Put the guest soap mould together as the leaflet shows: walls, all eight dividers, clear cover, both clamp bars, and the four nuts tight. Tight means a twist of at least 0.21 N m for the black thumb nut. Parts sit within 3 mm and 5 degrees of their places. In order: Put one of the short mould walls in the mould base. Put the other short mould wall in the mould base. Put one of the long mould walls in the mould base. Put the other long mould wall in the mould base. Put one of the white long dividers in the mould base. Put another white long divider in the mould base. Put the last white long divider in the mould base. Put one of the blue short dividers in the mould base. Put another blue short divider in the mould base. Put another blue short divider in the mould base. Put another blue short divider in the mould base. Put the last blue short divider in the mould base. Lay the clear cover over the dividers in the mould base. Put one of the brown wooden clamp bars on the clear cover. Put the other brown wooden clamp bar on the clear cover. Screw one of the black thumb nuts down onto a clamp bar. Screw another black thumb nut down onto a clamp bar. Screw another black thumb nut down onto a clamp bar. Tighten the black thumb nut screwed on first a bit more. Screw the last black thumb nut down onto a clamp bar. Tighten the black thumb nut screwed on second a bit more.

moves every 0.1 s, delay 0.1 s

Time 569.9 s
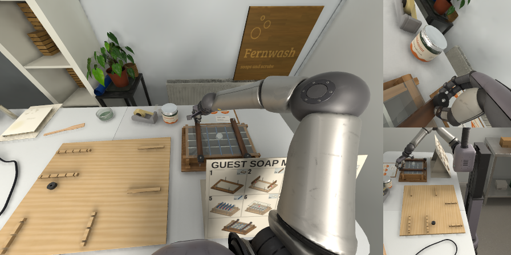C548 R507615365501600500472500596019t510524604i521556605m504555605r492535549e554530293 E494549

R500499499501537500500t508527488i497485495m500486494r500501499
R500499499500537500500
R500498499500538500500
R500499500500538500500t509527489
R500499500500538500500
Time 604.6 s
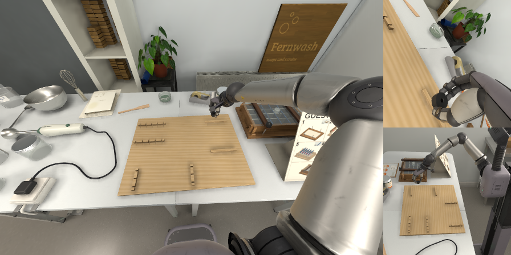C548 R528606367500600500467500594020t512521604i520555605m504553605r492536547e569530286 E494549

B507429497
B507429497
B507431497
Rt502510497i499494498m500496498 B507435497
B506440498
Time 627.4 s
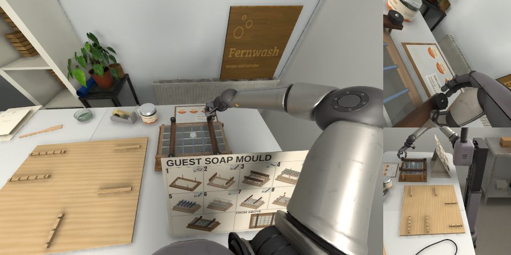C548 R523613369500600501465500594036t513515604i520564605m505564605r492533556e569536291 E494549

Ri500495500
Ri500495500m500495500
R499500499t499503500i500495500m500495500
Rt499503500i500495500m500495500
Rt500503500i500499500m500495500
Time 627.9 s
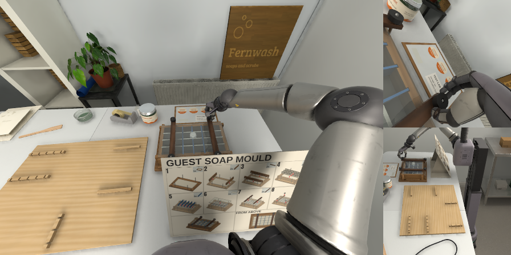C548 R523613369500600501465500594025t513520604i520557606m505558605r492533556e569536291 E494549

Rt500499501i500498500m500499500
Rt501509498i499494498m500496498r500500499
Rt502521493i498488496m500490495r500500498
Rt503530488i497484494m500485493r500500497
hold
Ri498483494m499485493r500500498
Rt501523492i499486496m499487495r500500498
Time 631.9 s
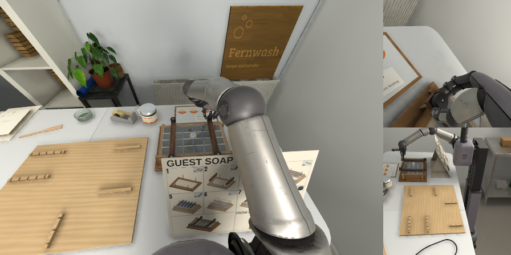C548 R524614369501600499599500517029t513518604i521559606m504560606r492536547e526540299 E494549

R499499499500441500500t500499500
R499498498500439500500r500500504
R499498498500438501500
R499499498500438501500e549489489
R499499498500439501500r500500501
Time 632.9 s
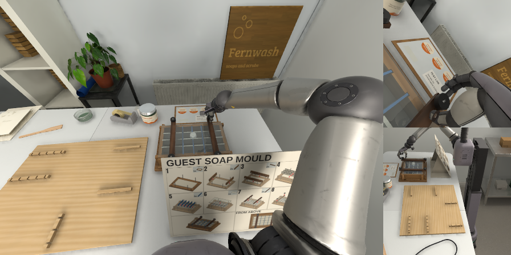C548 R523614368500600500475500597037t513515604i520564605m505564605r492534555e566534291 E494549

hold
hold
R499500499
hold
hold
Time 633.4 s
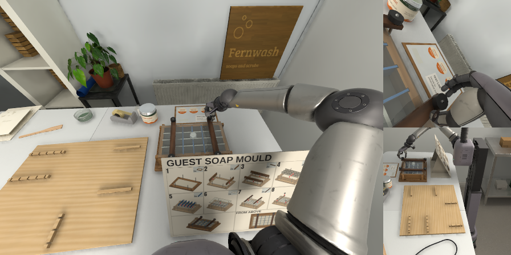C548 R523613369501600501465500594037t513515604i520564605m505564605r492534555e570537291 E494549

hold
R499500499
hold
hold
Rt500505500i499496500m500496500
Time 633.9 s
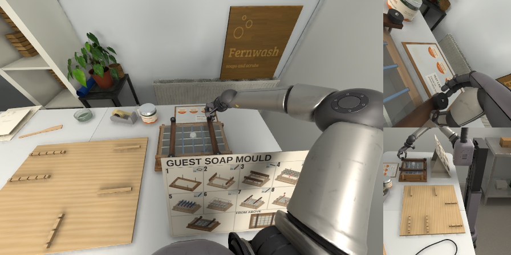C548 R524614369500600501465500594037t513515604i520564605m505564605r492534555e570537291 E494549

hold
Ri500496500m500496500
Rt500504500i500496500m500496500
Rt500504500i500496500m500496500
Ri500496500m500496500
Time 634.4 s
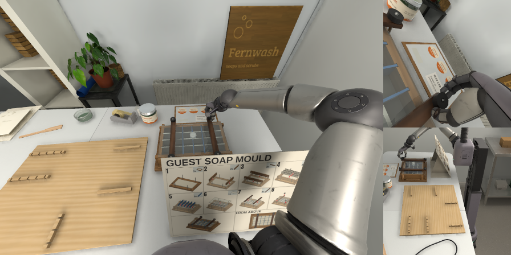C548 R524614369500600501465500594026t513520604i520559605m505558605r492534555e570537291 E494549

Rt500504500i500501500m500501500
Ri500499500m500499500
Rt501514496i499493499m500493498r500500498
Rt502524491i498487496m499487495
R499499499t503528488i498484495m499485494r500500497
Rt503528488i498483495m499485494
Rt503528488m500486494r500500498
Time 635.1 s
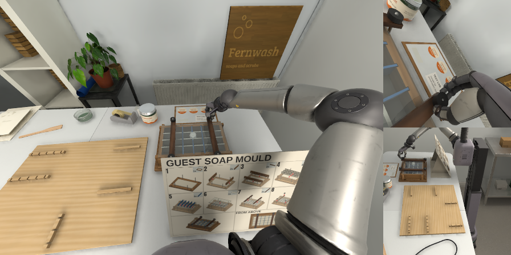C548 R524614369500600501465500594019t513524604i520557605m504555605r492534553e570537291 E494549

Rr500500498
R499498499500503500500i498484494r500500498
R498499499500510500500
R498499499500520500500r500500498
R498499499500531500500
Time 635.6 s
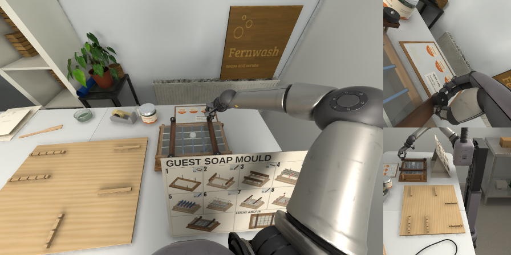C548 R523614369500600500471500596019t512524604i521556605m505555605r492534550e569536291 E494549

R499499499500543500500
R499499499500554500500i497485495r500501498e437480502
R500498499500563499500
R500498500500567499500
R500499500500568499500t506528487r500501499
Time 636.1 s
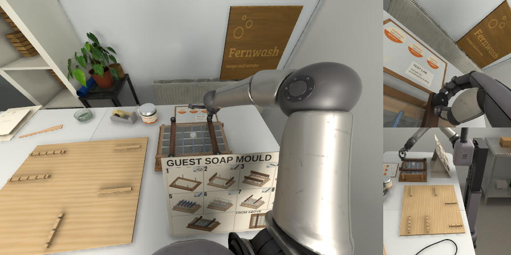C548 R524614369500600499540500591018t511524604i520556605m505555605r492535548e548527292 E494549

R500499500501568500500
R500499499501565500500
R500499499500558500500
R500499499500547500500e478535516
R500499499500536500500
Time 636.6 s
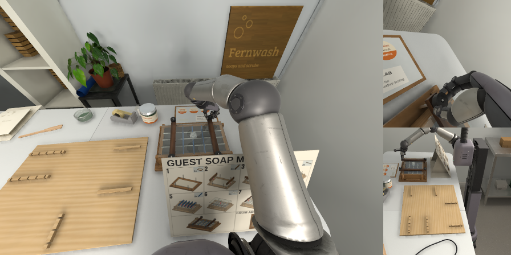C548 R524614369500600499598500521018t511524604i520555605m505554605r492536547e531538299 E494549

R500499499500525500500
hold
hold
Rt507529488r500501500
hold
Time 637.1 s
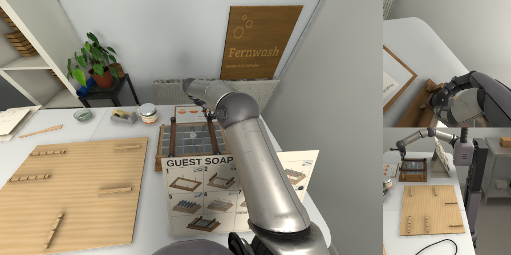C548 R524614369500600499600500493018t511524604i520555605m505554605r492536547e526547303 E494549

hold
Rt503517495i499491498m500493498
Rt499502500i500499500m500499500r500499500
R500499500500494500500t499499500i500501500m500502500
R500499500500486500500t499498500i500503500m500503500
R500499499500475500500t500497500i500504500m500504500
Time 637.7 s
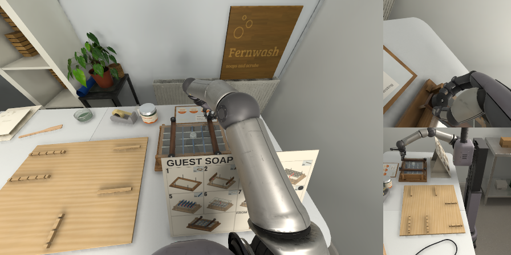C548 R524614369500600499600500494021t512522605i520556605m505555605r492536547e526547303 E494549

R500499499500465500500t500493499i500507500m500508500r500500502
R500498499500454500500t501493500i500505500m500508500r500499504e518463482
R499498498500446500500t501495500m501505500r500499504
R499498498500441500500t501499500r500499505
R499499498500439501500r500499504
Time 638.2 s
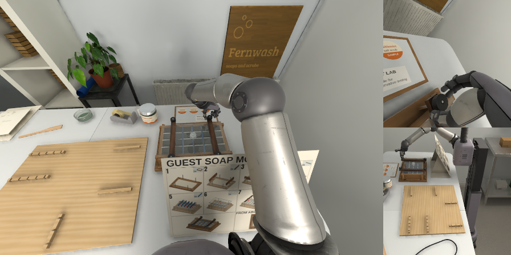C548 R524614370501600499589499546037t512514604i520563605m505564605r492535550e532535297 E494549

R499499498500439501500t500501500r500499504e543482485
R499500498500439501500
R499500498500440501500
R498499499500441501500
R499499500501450501500
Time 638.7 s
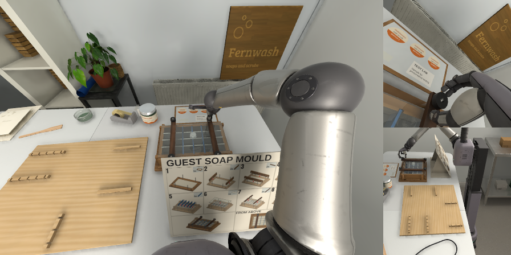C548 R524614369501600499519501598036t513515604i520563605m505564605r492533555e551528291 E494549

R500499500501460500500
R501499501501475500500
hold
hold
hold
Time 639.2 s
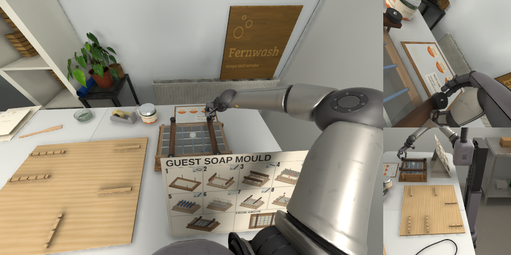C548 R523614369501600501465500594036t513515604i520563605m505564605r492533555e570537291 E494549

hold
Rt500503500i500496500m500497500
Rt500505500i500495500m500495500
Ri500495500
Rt500504500i500495500m500495500
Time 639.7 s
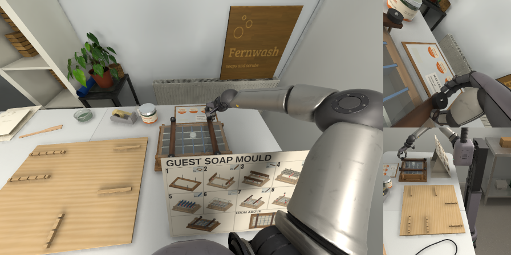C548 R524614369500600501465500594032t513517604i520561605m505561605r492533555e570538291 E494549

Rt500504500i500495500m500495500
Rt500504500i500495500
Rt500499500i500499500m500495500
Rt500504499i499496499m500498499
Rt501516495i498491497m499493497r500501498
Rt503527490i498486495m499489495r500500497
R499499498500501500500
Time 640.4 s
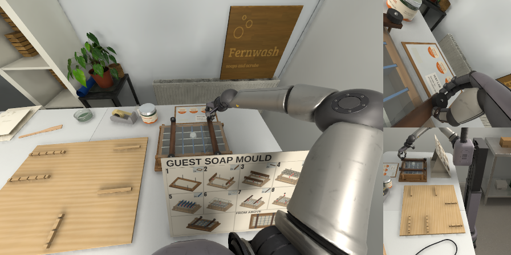C548 R524614369500600501465500594022t513521604i520556605m505555605r492534555e571538291 E494549

R499499499500507500500t502526490i498486495m500488495r500500498
R499499499500515500500r500500498e478482499
R499499499500526500500r500500498
R499499499500536500500r500500498
R500498499500549499500
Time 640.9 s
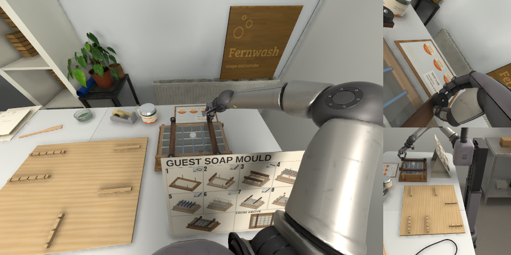C548 R523614369500600500479500598019t512523604i520555605m505555605r492534551e564533291 E494549

R500498499500559499500t504527490i498486496m499487495r500500498e435486503
R500499499500566499500t504527489i498485495r500501498
R500499499501568500500t504528489m499487494
R500499499501568500500t503529488
R500499499501567500500m500487494r500501499
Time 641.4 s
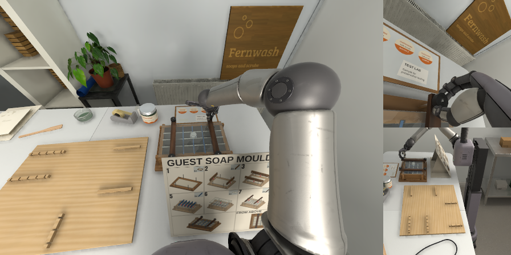C548 R524614369501600499558500581019t513523604i520554605m505555605r492535548e540528293 E494549

R500499499500561500500e467535520
R500499498500553500500
R500499498500541500500
R500499498500530500500
R500499498500518500500
